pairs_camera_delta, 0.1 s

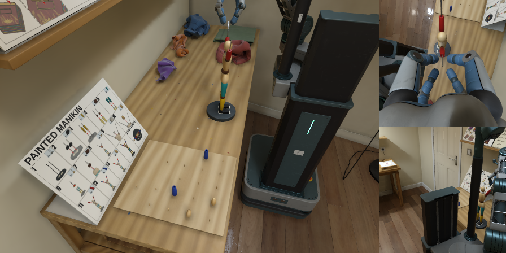R 154 -424 974, -4 95 31, -66 -26 71, 34, tips 0 -26 157, 27 0 158, 0 27 158, -27 0 158. Base. Camera 758, 0 -73 -68

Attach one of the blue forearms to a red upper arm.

position x=+0 y=-1 z=+0 grip=+1 index index_x=+0 index_y=+0 index_z=-1 middle middle_x=+0 middle_y=+1 middle_z=+0 ring ring_x=+0 ring_y=+0 ring_z=+0 | base forward=+0 left=+0 turn_left=+0.0
